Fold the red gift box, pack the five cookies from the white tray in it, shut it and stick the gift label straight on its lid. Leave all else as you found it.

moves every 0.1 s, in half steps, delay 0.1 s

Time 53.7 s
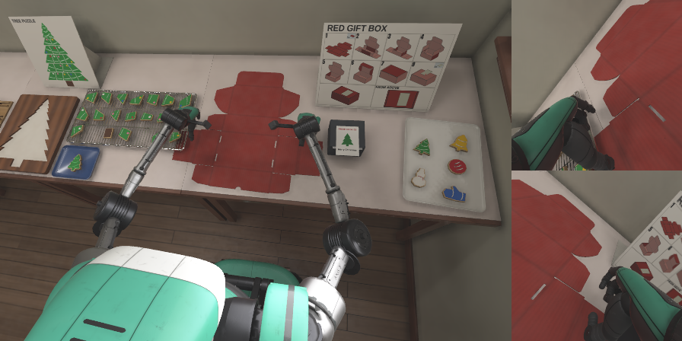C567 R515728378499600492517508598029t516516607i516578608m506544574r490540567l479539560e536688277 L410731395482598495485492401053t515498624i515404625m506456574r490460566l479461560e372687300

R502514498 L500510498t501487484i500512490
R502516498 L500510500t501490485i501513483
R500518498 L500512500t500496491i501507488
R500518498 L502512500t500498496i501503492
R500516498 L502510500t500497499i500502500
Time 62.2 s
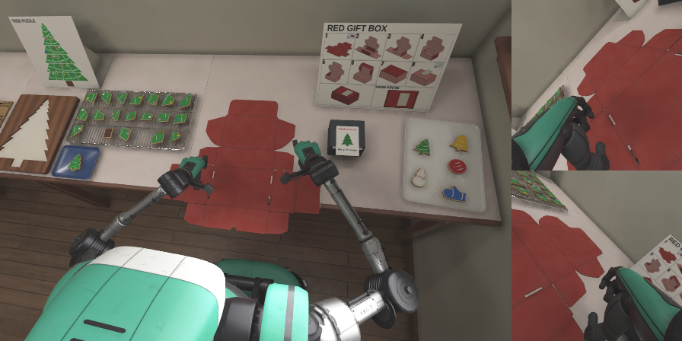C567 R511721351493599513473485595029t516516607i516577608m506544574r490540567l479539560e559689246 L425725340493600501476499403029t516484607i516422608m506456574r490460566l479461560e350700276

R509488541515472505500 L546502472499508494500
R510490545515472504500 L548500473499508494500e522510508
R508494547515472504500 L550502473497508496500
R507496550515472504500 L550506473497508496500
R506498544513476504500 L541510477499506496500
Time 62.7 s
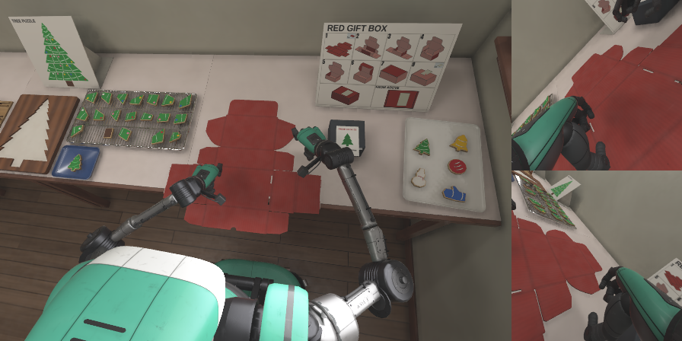C567 R513719365483596523448471581029t516516607i516577608m506544574r490540567l479539560e555689255 L440726332498600500469499405029t516484607i516422608m506456574r490460566l479461560e358704278

R506498533511484502500 L529510483499504496500
R505498517506492501500 L516506489
hold
hold
R500500500
hold
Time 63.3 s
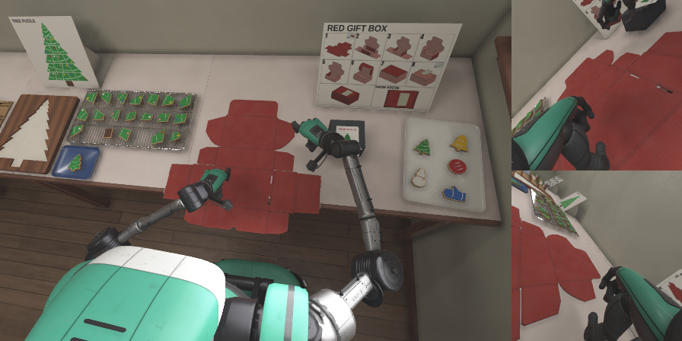C567 R514718370480594526443467575029t516516607i516577608m506544574r490540567l479539560e552690258 L444727329500600500467499406029t516484607i516422608m506456574r490460566l479461560e360706277

Lt500501502i500499503m500500502
Lt502506510i500492511m499498515r500501506l500500502
Lt501515516i502481516m498484537r499495532l501502517
Lt499523514i503476512m498451546r497466553l498486541
Lt498520506i505486505m499442532r498442546l493451544
Lt500512500m500462512r499446522l492438524
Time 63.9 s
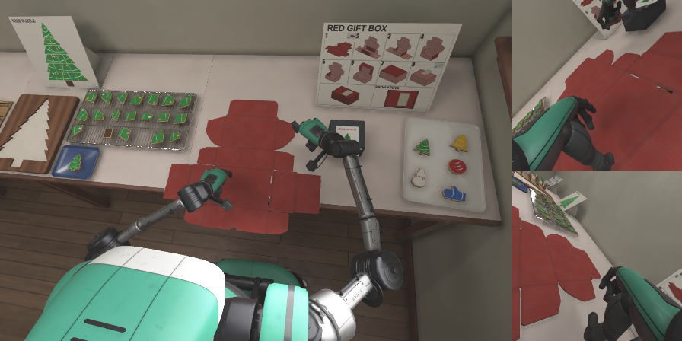C567 R514718370480594526443467575029t516516607i516577608m506544574r490540567l479539560e552690258 L444727329500600500467499406076t516504624i518398625m504426621r488443612l479457592e360706277

Lt499506499i502497500m500480501r500466503l494454502
Lm500492500r500483498l499477493
hold
L500500500t500490502i500508501m500507500r500504499l501508504
L500504500t500484502i500512501m500511500r500511500l501507504
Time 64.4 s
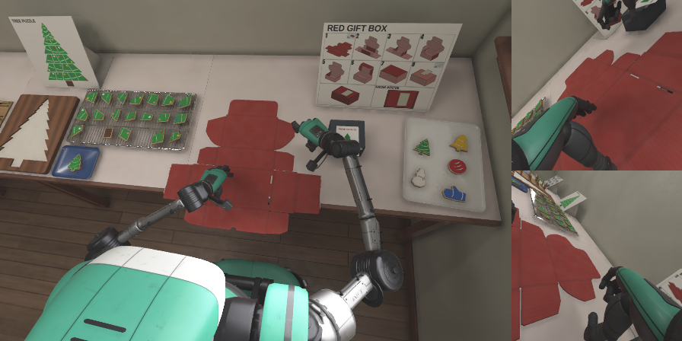C567 R514719370480594526443467575029t516516607i516577608m506544574r490540567l479539560e552690258 L444727329500600500467499406096t515510623i521398625m504396626r488395622l472399604e360706277

L500508498m500511500r500511500l500506503
L500512498t500497500i500505499m500505500r500510500l500503501
L500514498t500498500i500499499m500505500r500504500l500503501
L498516498i500502500m500504500r500504500
L498516498
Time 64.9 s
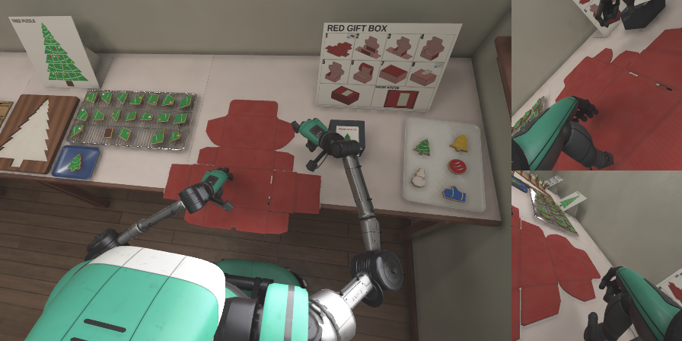C567 R514719370480594526443467575029t516516607i516577608m506544574r490540567l479539560e552690258 L444731329500600500467499406073t515497625i521408626m504409626r488409622l473411609e359706276

L500514500t500493500i500503500
L502512500502500498500t500501500i500499500
L500508498t500496500i500501500m500503500
L500504498t500482499i500510500m500507499
L500500500t500502500i500498500m500500499
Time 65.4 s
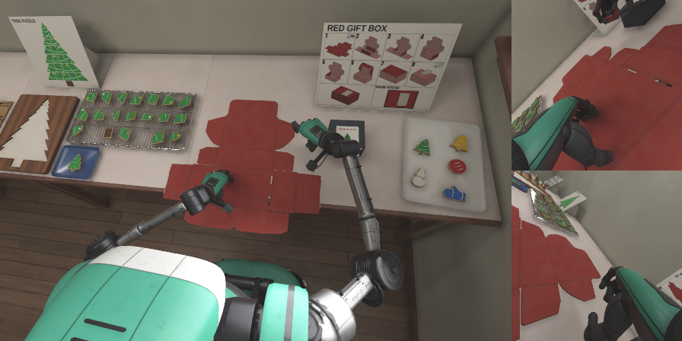C567 R514719370480594526443467575029t516516607i516577608m506544574r490540567l479539560e552690258 L444733329500600500467500406061t515489625i521413626m504413625r488410622l473411609e358707274

Lt500506499i500498499m500497500
hold
hold
L500502500
L500506500
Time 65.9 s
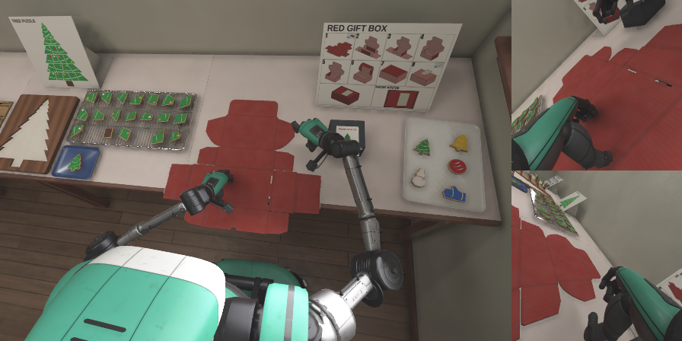C567 R514719370480594526443467575029t516516607i516577608m506544574r490540567l479539560e552690258 L444734329501600500467500406069t515495624i521411625m504410625r488410622l473411609e358707274

L500510498
L500510498
L500508500
L500508500
hold
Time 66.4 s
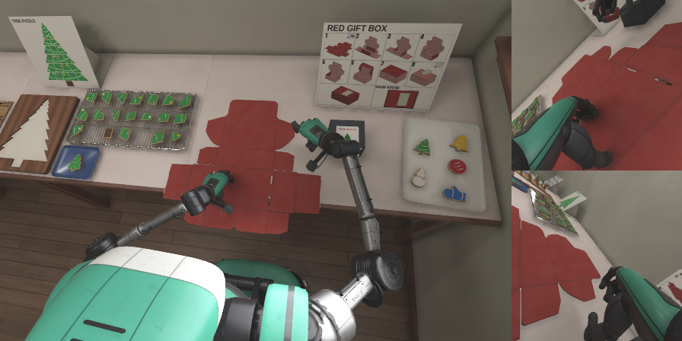C567 R514718370480594526443467575029t516516607i516577608m506544574r490540567l479539560e552690258 L444735329501600501467501406070t515496624i521411625m504411625r488410622l473411609e358707274

hold
L500506498m500500501
Lt500500501
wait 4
L500506498502500502500
L499504496504500501500
L499504496506500499500t500500499m500499500
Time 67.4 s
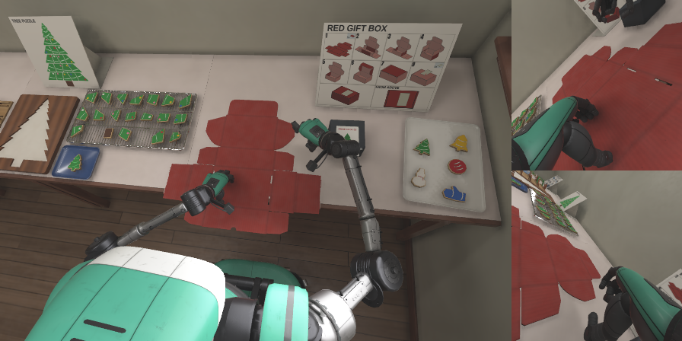C567 R514718370480594526443467575029t516516607i516577608m506544574r490540567l479539560e552690258 L444735329500600502467502406069t515496625i521411625m504411626r488410622l473411609e358707274

L497506496510500498500
L497506496512500498500
L499506496512500498500
L499506496512500500500
L499506496512500500500
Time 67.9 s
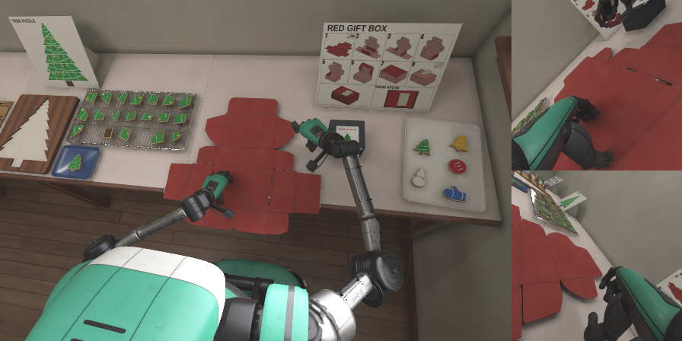C567 R514718370480594526443467575029t516516607i516577608m506544574r490540567l479539560e552690258 L444734328502599510467510406070t515496624i521411625m504410626r488410622l473411609e356707271

L497506494514500498500m500501500
L497508494514500498500t501500501
L497508496512500500500
L497508496510500500500
L500508498508500499500
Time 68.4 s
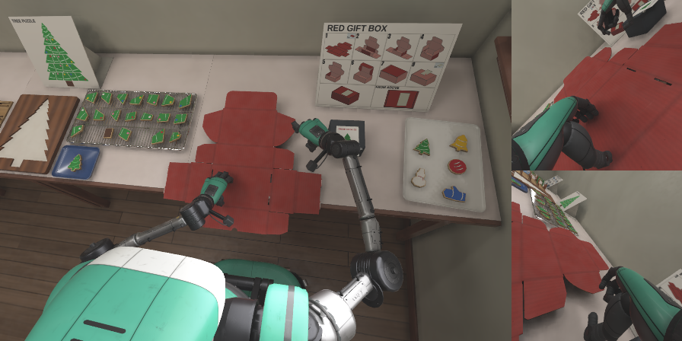C567 R514718370480594526443467575029t516516607i516577608m506544574r490540567l479539560e552690258 L444734328503598520467520408069t515495625i521411625m504410625r488410622l473411609e354707268

L500508498506500499500
Lt501501500
hold
Lm500501499
Lt501502500
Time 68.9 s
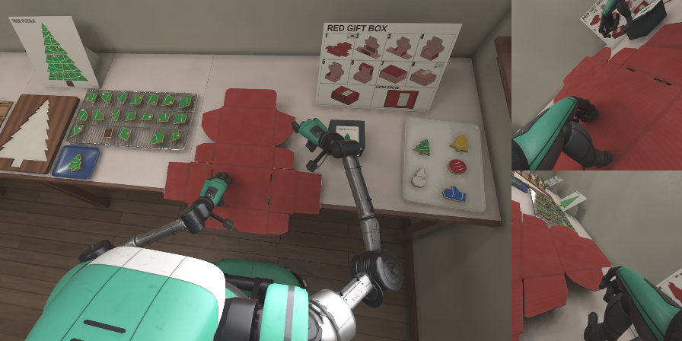C567 R514718370480594526443467575029t516516607i516577608m506544574r490540567l479539560e552690258 L444733328503597523467523408069t515495625i521411625m504411625r488410622l473411609e354708268

R499500504502498502500 L498508500
R500504510507494503500
R497510517511490504500 L498506500m500500501
R494514525517486505500
R491516530521484506500
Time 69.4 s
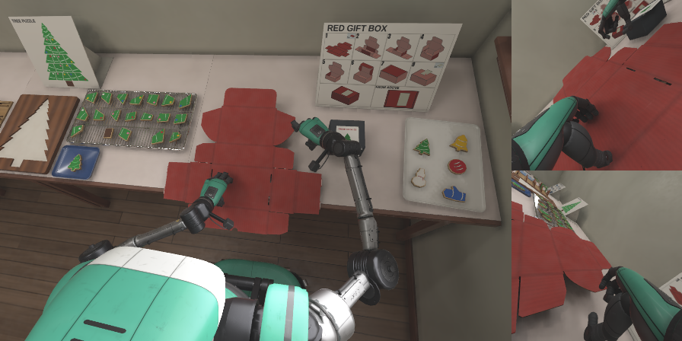C567 R513720373475591532439460568029t516516607i516577608m506544574r490540567l479539560e549692260 L444733328503597523467523408069t515495625i521411625m504411625r488410622l473410609e353707268

R491518530522482508500
R489516530522480508500 Lm500499500
R489514530522480508500
R487510529521482506500
R486510527523482506500 Lt501503499
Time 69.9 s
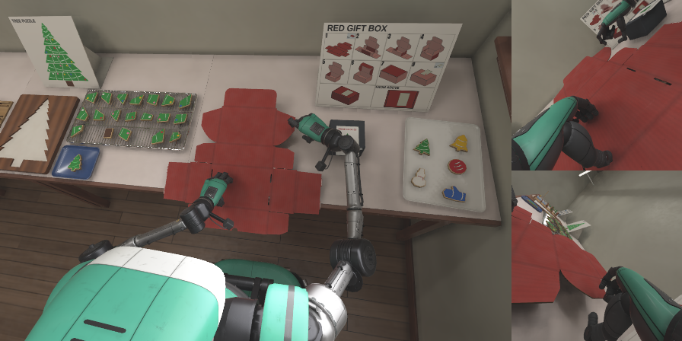C567 R510724381462581544432443547029t516516607i516577608m506544574r490540567l479539560e538695269 L444733328503597523467523408069t515495625i521411625m504411625r488410622l473410609e353707268

R486506527521482506500
R484506525517484507500 L500504498
R480500524513490504500 L500504498t501503500
R475500519506496501500 L500506500
R473498517
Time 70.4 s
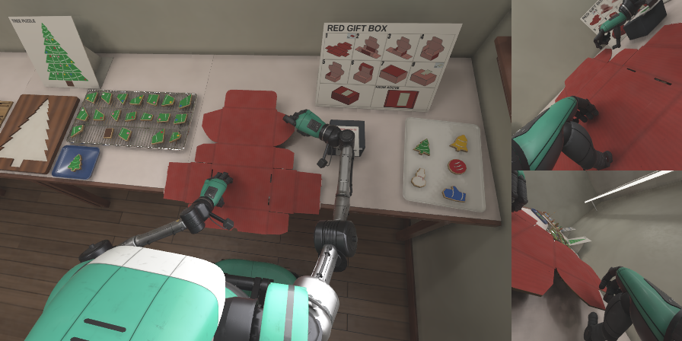C567 R505724388453573550431434530029t516516607i516577608m506544574r490540567l479539560e529690280 L444734328503597523467523408070t515496624i521411625m504411625r488410622l473410609e354708267

R470496515
R472496515 Lt501502501
R477498510
R487498504
R494498501
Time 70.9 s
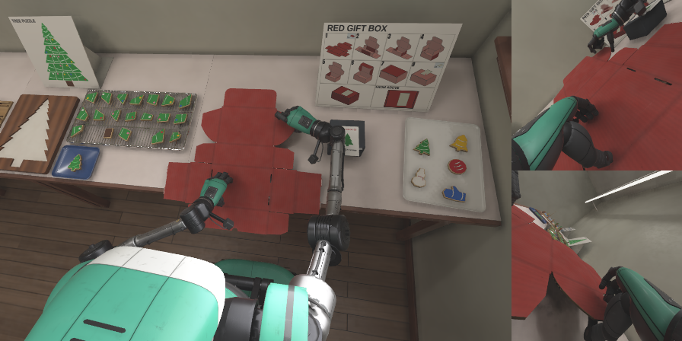C567 R498723391453573550431435530029t516516607i516577608m506544574r490540567l479539560e526689282 L444733328503597523467523408070t515496625i521411625m504411625r488410622l473410609e354708268

L498506498
hold
hold
L500506500t500509499i500494500m500493500r500494500l499494498
L500510502498500500500t500517498i500488500m500486500r500489500l499490496
L500512502496500501500t500521496i500491501m500482499r500487500l500490495
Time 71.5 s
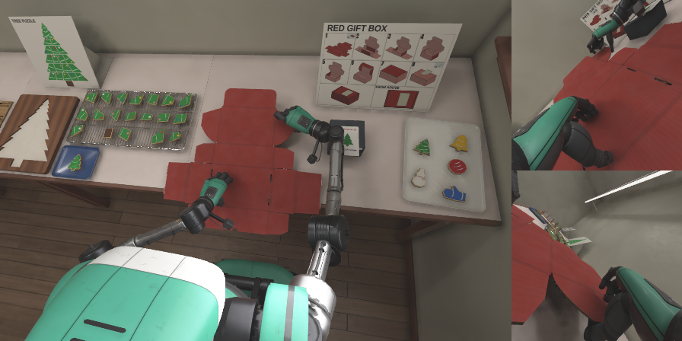C567 R498723391453573550431435530029t516516607i516577608m506544574r490540567l479539560e526690282 L444734328503597523467523408081t515501625i521404625m504404625r488405622l472405607e354708268

L498512502494500501500t501518495m500485499l500493496
L499508504492500501500i500497500m500490499
L499508506490500502500t501505498
L499508504488500502500t501499500i500497499m500499500
L499510504488500502500t501496501i500498499m500502500
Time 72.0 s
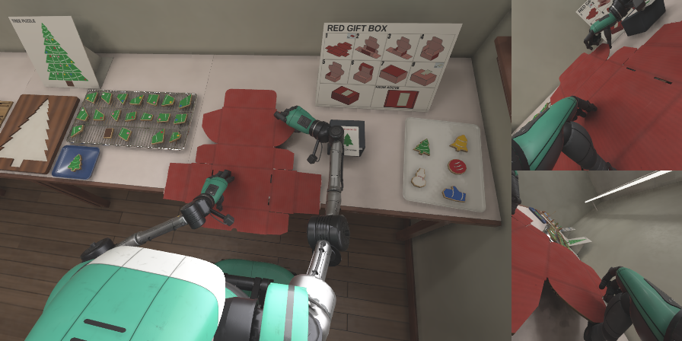C567 R498723391453573550431435530030t516516607i516577608m506544574r490540567l479539560e526690282 L444735328502599515467515407096t516518620i521398625m504389624r488396622l473401605e355708269

L499510504488500502500t501492503m500504501
L499510504488500502500t502490504m501506502
R500500502 L499512506488500502500t500487504m500507502
L501512504488500502500t500486504m500509502
Rt499501499 L499514504488498502500t499485504m500510502
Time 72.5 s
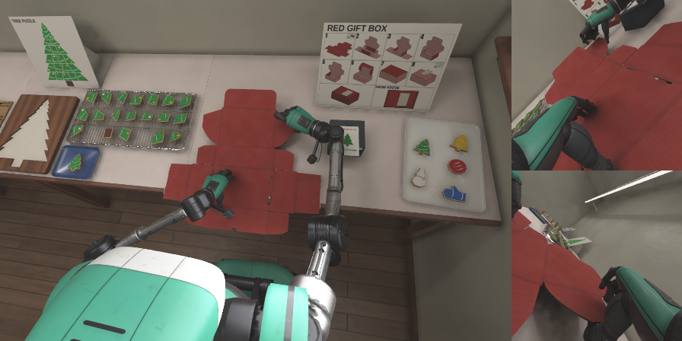C567 R498723391453573550431434530030t516516607i516577608m506544574r490540567l479539560e525690282 L444735329501600506466506406096t517513622i521396625m504390624r488396622l473401605e357707272

L499514504488498502500t499488503m501511502
L499514504490498502500i500501501m501512502
Rt499501499 L500514502494494501500t499491502m500513502
L500514498494490501500t499494501m500513502
L499514496494488503500t500496500m500513502
